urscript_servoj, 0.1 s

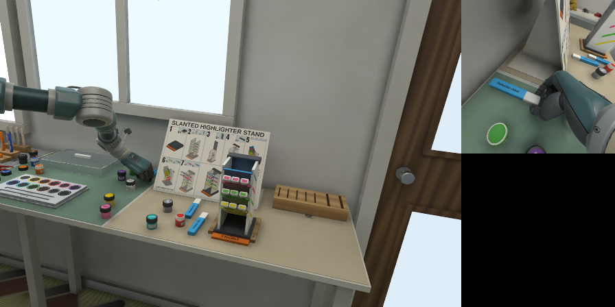R joints 80 48 -115 78 44 -69 152, 623 -389 15, 38 0 -92, 0 -100 0, 12, tips 15 27 124, 16 66 126, 6 43 74, -10 41 66, -22 39 59. Torso joints 717. Base. Camera -439 -967 542, 93 19 -32, 23 -97 8
servoj([1.3991, 0.8382, -2.0138, 1.3684, 0.7628, -1.2117, 2.6485])
rq_move(222)
set_thumb([0.015, 0.027, 0.124])
set_index([0.016, 0.066, 0.126])
set_middle([0.006, 0.043, 0.074])
set_ring([-0.010, 0.041, 0.066])
set_little([-0.022, 0.039, 0.059])
set_torso([0.717])
set_base([0.000, 0.000, 0.0000])

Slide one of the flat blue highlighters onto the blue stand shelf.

rq_move(228)
set_thumb([0.015, 0.026, 0.124])
set_index([0.016, 0.064, 0.125])
set_ring([-0.010, 0.040, 0.065])
set_little([-0.021, 0.039, 0.059])
set_base([0.000, 0.000, 0.0001])
